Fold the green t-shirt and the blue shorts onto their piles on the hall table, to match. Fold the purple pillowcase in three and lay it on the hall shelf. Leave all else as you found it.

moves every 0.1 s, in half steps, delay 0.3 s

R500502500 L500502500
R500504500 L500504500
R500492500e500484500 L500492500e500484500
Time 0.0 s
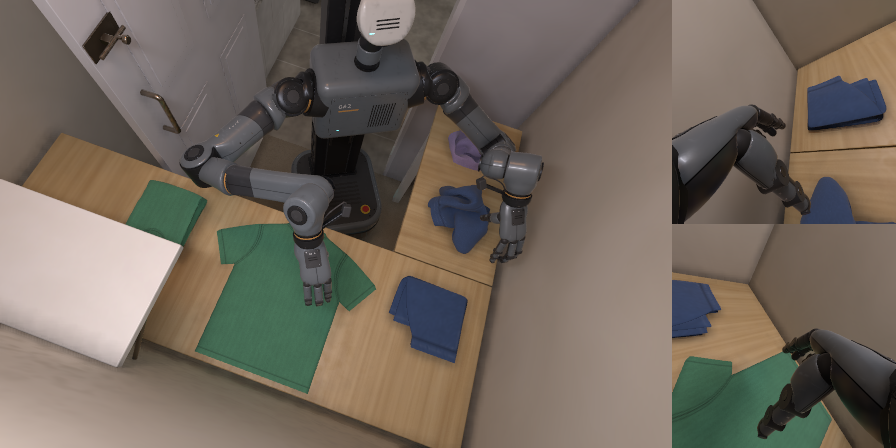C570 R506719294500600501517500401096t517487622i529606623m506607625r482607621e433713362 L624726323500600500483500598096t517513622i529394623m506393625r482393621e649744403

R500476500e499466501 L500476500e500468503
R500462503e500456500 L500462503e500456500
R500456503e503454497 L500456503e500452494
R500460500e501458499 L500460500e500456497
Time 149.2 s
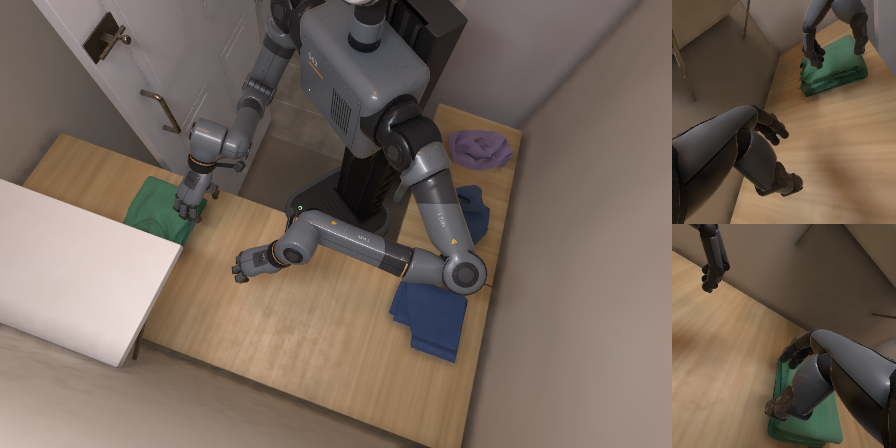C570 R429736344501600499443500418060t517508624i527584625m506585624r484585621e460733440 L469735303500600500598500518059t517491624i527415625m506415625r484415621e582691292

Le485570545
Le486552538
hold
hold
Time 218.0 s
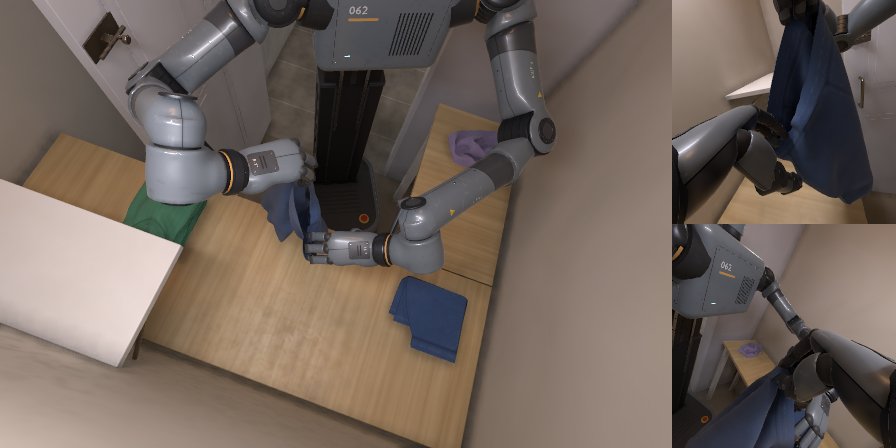C570 R493645327525593526592469525000t516546620i524556625m506556624r487551621e425655372 L511690309468588534594526521055t517489624i527418625m506418625r484418621e613658357

L501518499503500492500t500498500i500502500m500502500r500502500
L501516499503500492500t500496500i500503500m500502500r500504500
L501512501502500493500t500501500i500501500r500498500
L501510501
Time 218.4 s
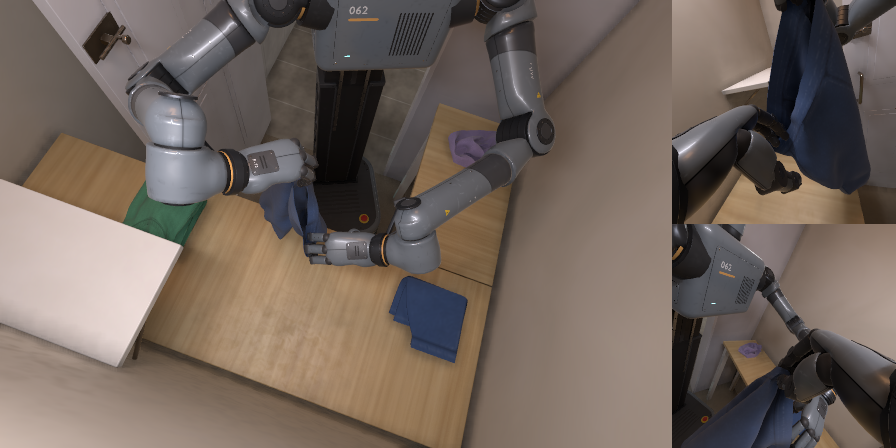C570 R492645327525593526592469525000t516546620i524556625m506556624r487551621e425655372 L511693309472589535595522521050t517486623i527419625m506419624r485421621e612658357

hold
hold
hold
hold
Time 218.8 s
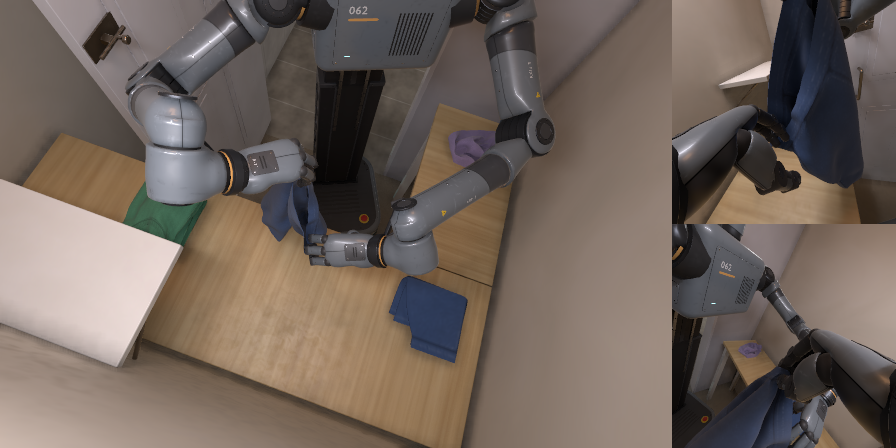C570 R492645327525593526592469525000t516546620i524556625m506556624r487551621e425655372 L511694309475590536596518521049t517486623i527421625m506420625r484420621e611657356

hold
hold
hold
hold
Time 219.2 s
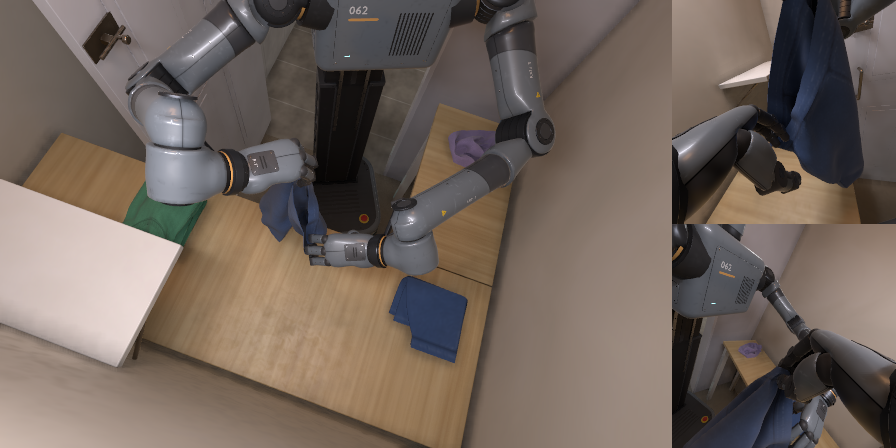C570 R492645327525593526592469525000t516546620i524556625m506556624r487551621e425655372 L511694309475590536596518521049t517486623i527421625m506420625r484420621e611657356

hold
hold
hold
hold
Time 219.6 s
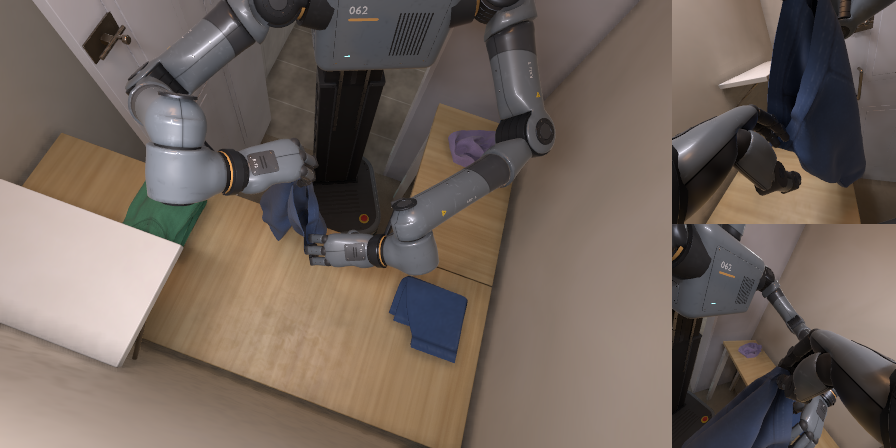C570 R492645327525593526592469525000t516546620i524556625m506556624r487551621e425655372 L511694309475590536596518521049t517486623i527421625m506420625r484420621e611657356

hold
hold
hold
hold
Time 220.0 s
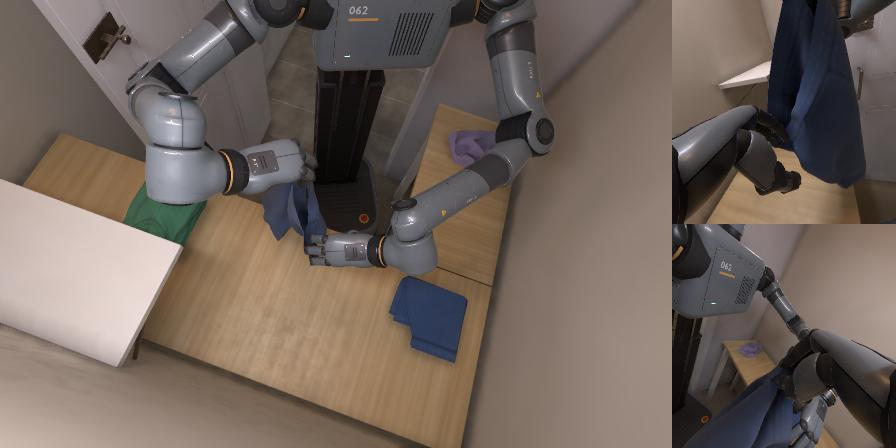C570 R492645327525593526592469525000t516546620i524556625m506556624r487551621e425655372 L511694309475590536596518521049t517486623i527421625m506420625r484420621e611657356

hold
hold
hold
hold
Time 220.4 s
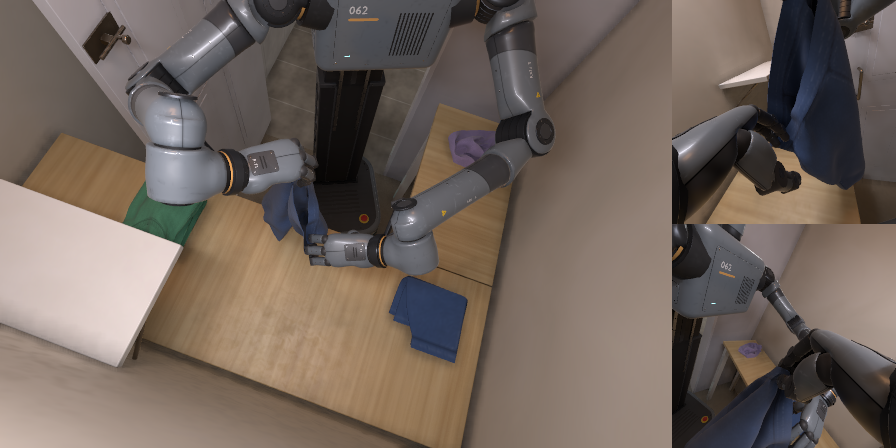C570 R492645327525593526592469525000t516546620i524556625m506556624r487551621e425655372 L511694309475590536596518521049t517486623i527421625m506420625r484420621e611657356

hold
hold
hold
hold
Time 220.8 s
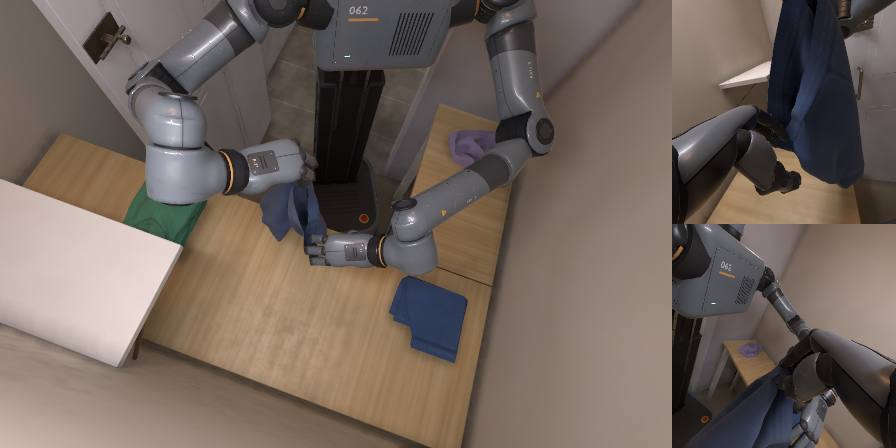C570 R492645327525593526592469525000t516546620i524556625m506556624r487551621e425655372 L511694309475590536596518521049t517486623i527421625m506420625r484420621e611657356

hold
hold
hold
L504504502t500501500i500499500
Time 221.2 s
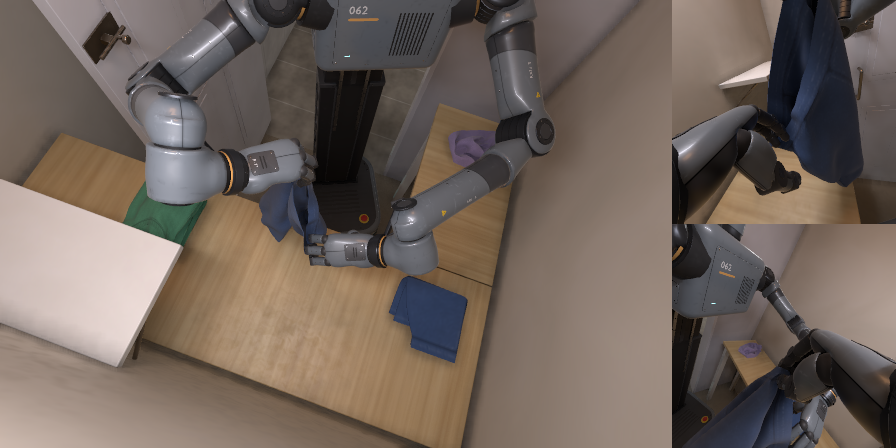C570 R492645327525593526592469525000t516546620i524556625m506556624r487551621e425655372 L511694309475590536596518521049t517486623i527421625m506420625r484420621e611657356

L508498500m500499500r500499500
L514490500501500501500
L518482502504500504500t500502500i500498500m500498500r500498500
L524478502504502504500
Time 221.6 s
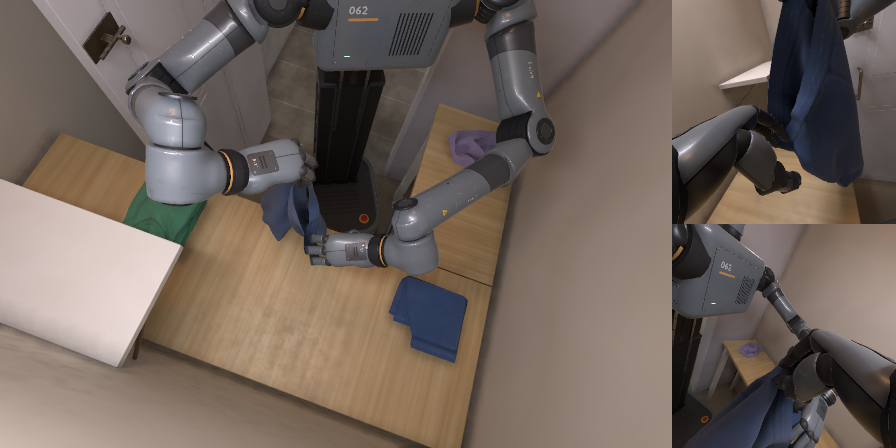C570 R492645327525593526592469525000t516546620i524556625m506556624r487551621e425655372 L512693309475590536596518521050t517486623i527420625m506420625r484420621e611657356

L523478503504502504500t500502500i500498500
L518476505506502503500m500499500e517486501
L514476506507502504500t500502500i500499500m500499500r500499500
L507474507508502506500t500501500m500499500
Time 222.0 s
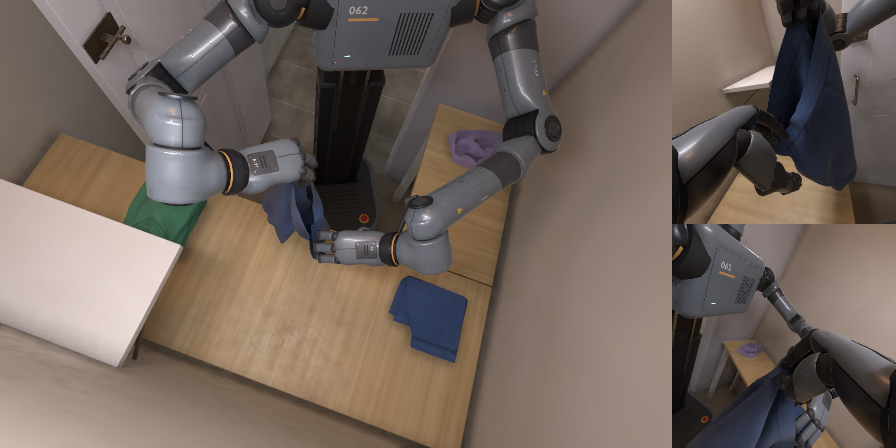C570 R493645327525593526592469525000t516546620i524556625m506556624r487551621e425655372 L516687309473588538596520521053t517488623i527418625m506418625r484418621e614656357

L501474510510502505500t500502500i500498500m500498500r500498500
L495470515511504506500t500501500
L492468518513506507500t500502500m500498500r500498500
L487472518513508507500t500501500
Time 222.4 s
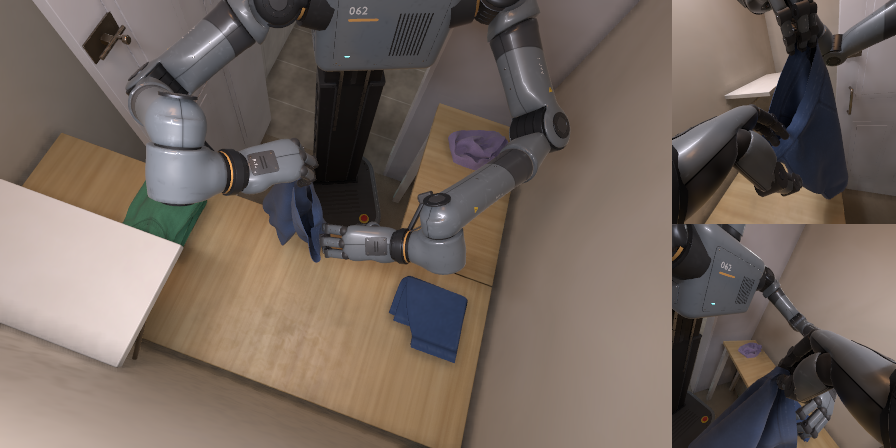C570 R493645327525593526592469525000t516546620i524556625m506556624r487551621e425655372 L518680311470585544595522521056t517490623i527417625m506417625r484417621e617654357

L483476516511508506500i500499500
L483482514510506505500
L484492512508502503500
L481500509
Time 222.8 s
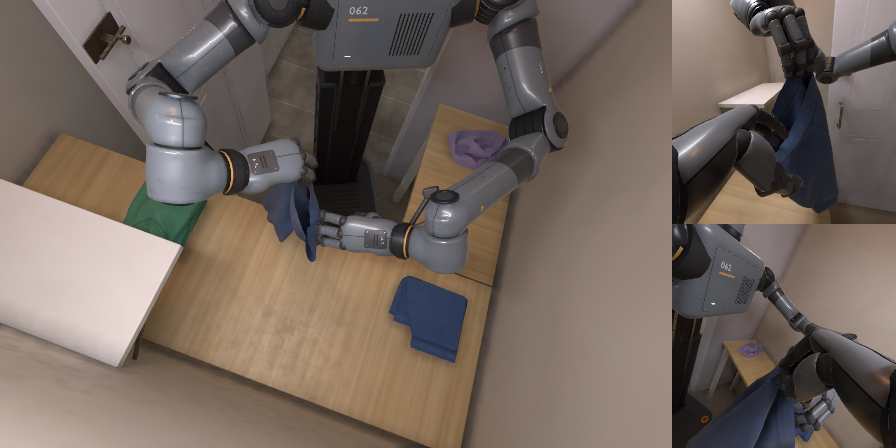C570 R493645327525593526592469525000t516546620i524556625m506556624r487551621e425655372 L516672315469579552595525519059t517491623i527416625m506415625r484415621e616653356

L481506507
L483510505
L483514505
L484514504
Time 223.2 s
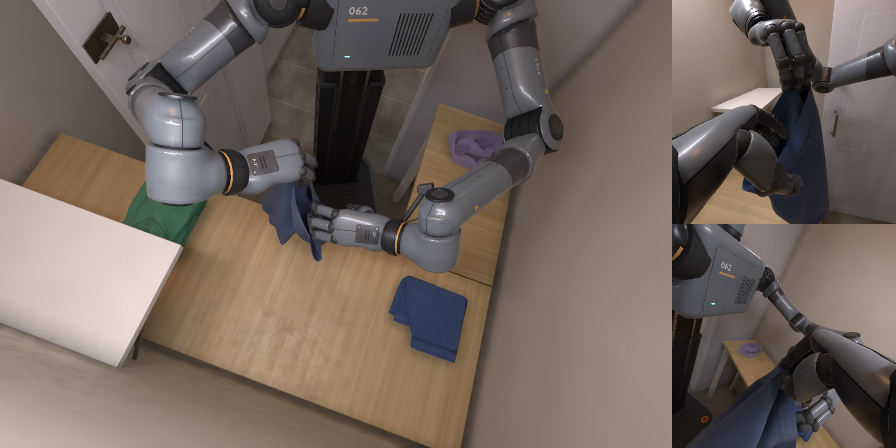C570 R492645327525593526592469525000t516546620i524556625m506556624r487551621e425655372 L512669317468576557595526518059t517491623i527415625m506415625r484415621e613653355

L489516505
L493520507
L496524507
L498530510e504506504
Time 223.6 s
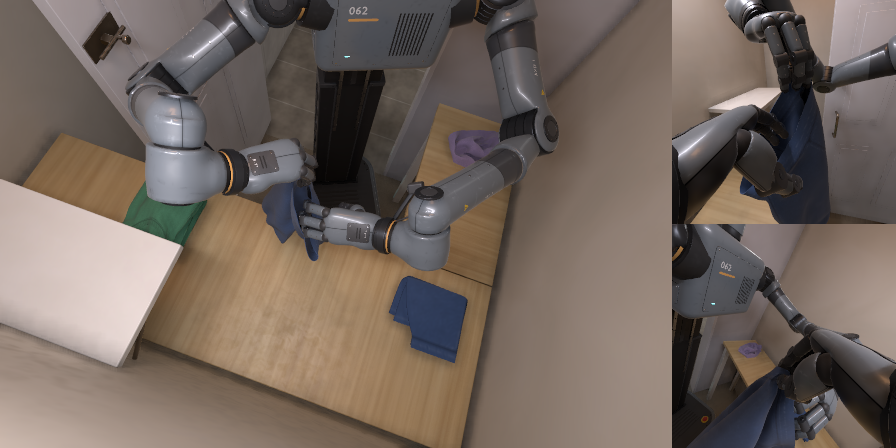C570 R492645327525593526592469525000t516546620i524556625m506556624r487551621e425655372 L508670318468576557595526518059t517491623i527415625m506415625r484415621e611653354

L500536514e507508504
L500538514
L500536511
L500530508
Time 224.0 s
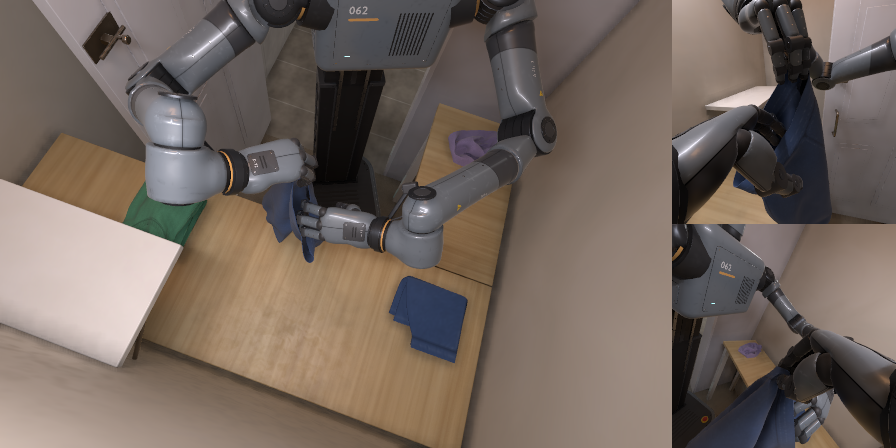C570 R492645327525593526592469525000t516546620i524556625m506556624r487551621e425655372 L507674320468576557595526518059t517491623i527415625m506415625r484415621e611655355

L500524508
hold
hold
hold
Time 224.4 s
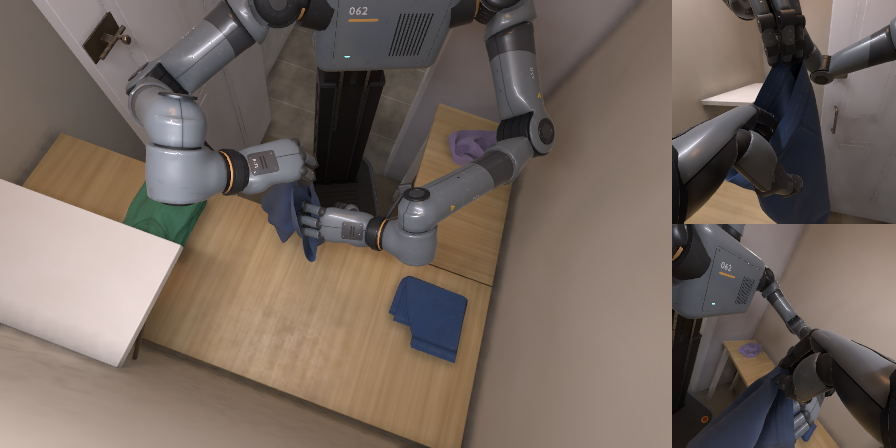C570 R493645327525593526592469525000t516546620i524556625m506556624r487551621e425655372 L507680322468576556595526518059t517491623i527415625m506415625r484415621e612658356

hold
hold
hold
hold
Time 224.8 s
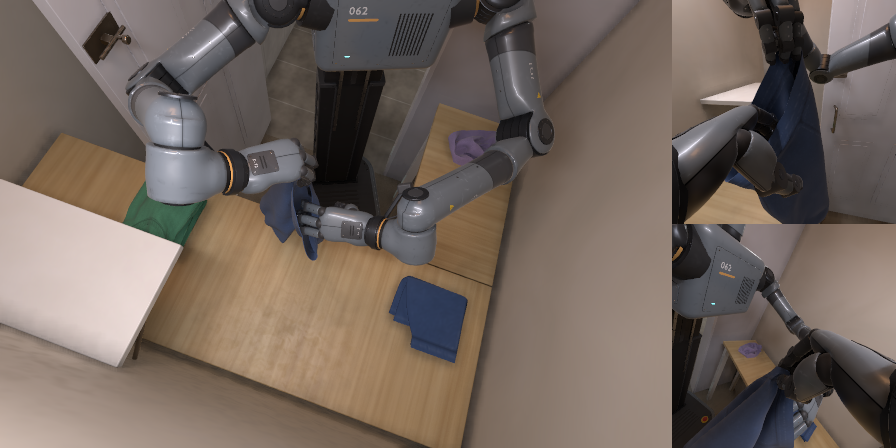C570 R492645327525593526592469525000t516546620i524556625m506556624r487551621e425655372 L507680322468576556595526518059t517491623i527415625m506415625r484415621e612658357

hold
hold
hold
hold
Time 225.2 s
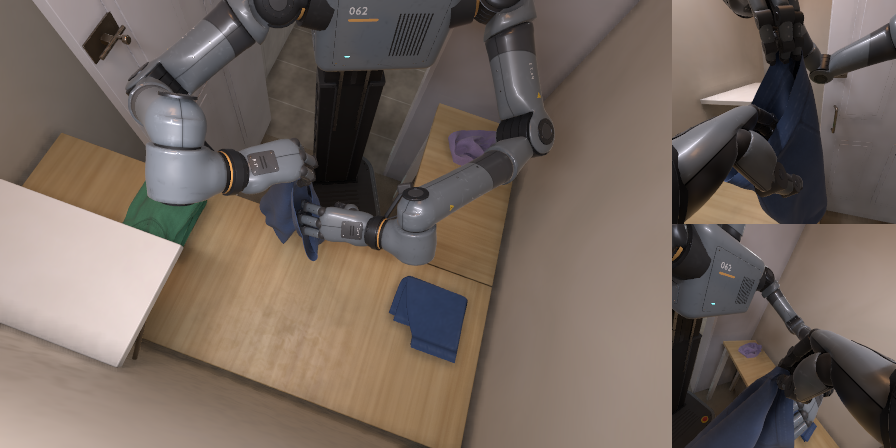C570 R492645327525593526592469525000t516546620i524556625m506556624r487551621e425655372 L507680322468576556595526518059t517491623i527415625m506415625r484415621e612658357

hold
hold
hold
hold
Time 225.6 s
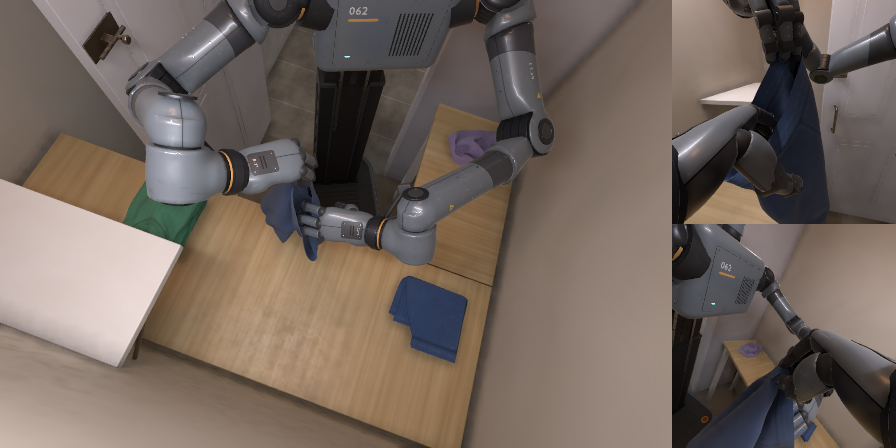C570 R492645327525593526592469525000t516546620i524556625m506556624r487551621e425655372 L507680322468576556595526518059t517491623i527415625m506415625r484415621e612658357

hold
hold
hold
hold
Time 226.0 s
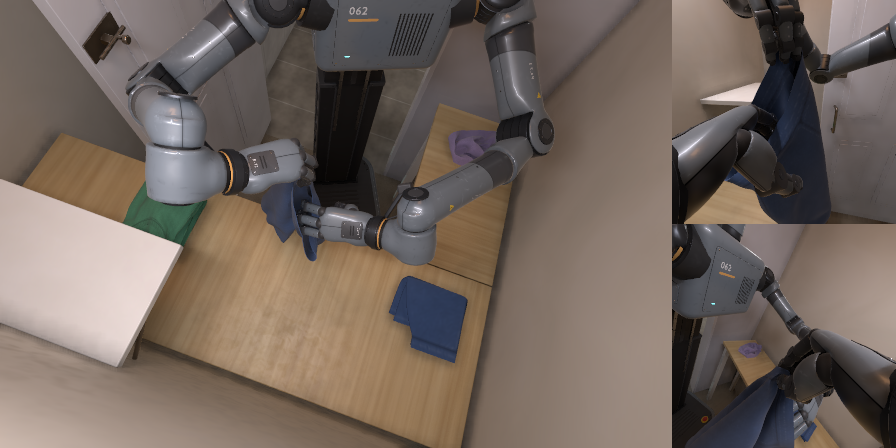C570 R492645327525593526592469525000t516546620i524556625m506556624r487551621e425655372 L507680322468576556595526518059t517491623i527415625m506415625r484415621e612658357

hold
hold
hold
hold
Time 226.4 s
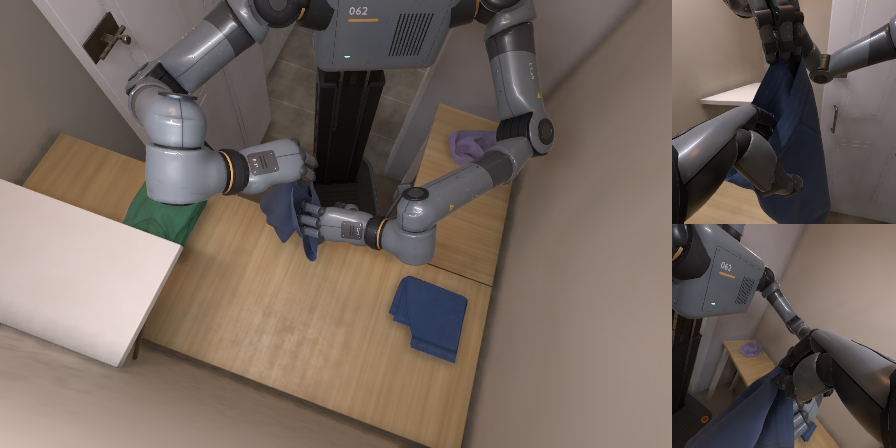C570 R492645327525593526592469525000t516546620i524556625m506556624r487551621e425655372 L507680322468576556595526518059t517491623i527415625m506415625r484415621e612658357

hold
hold
hold
L503512497
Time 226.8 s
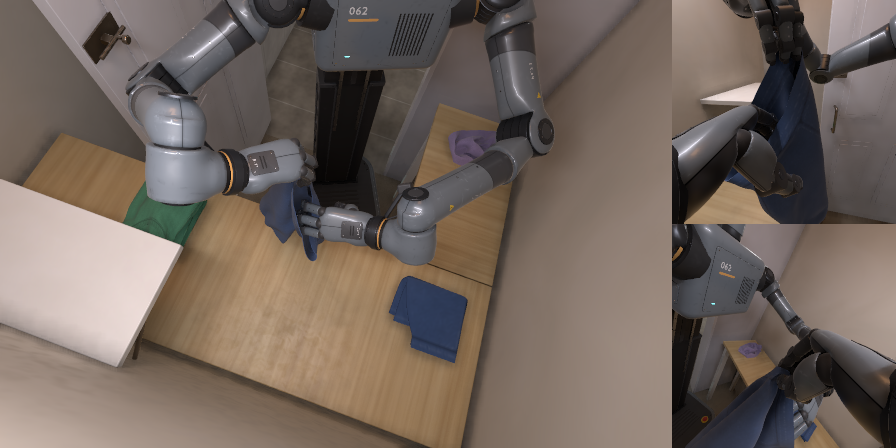C570 R492645327525593526592469525000t516546620i524556625m506556624r487551621e425655372 L507680322468576556595526518059t517491623i527415625m506415625r484415621e612658357

L504516496i500501500m500501500r500501500
L504520493
L507526490500502497500t500499500m500501500r500502500
L510530488i500501500m500501500r500501500
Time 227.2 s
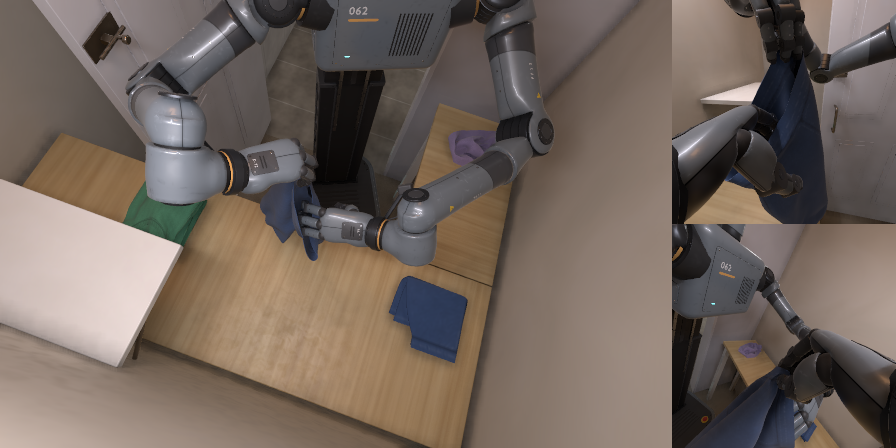C570 R492645327525593526592469525000t516546620i524556625m506556624r487551621e425655372 L508681322468576556595526518059t517491623i527415625m506415625r484415621e612658357

L510530488500500497500r500502500
L507530487500500497500t500495500i500503500m500501500r500505500
L507530487500500497500t500497500m500502500r500501500
L507526487500500497500t500495500i500503500r500504500
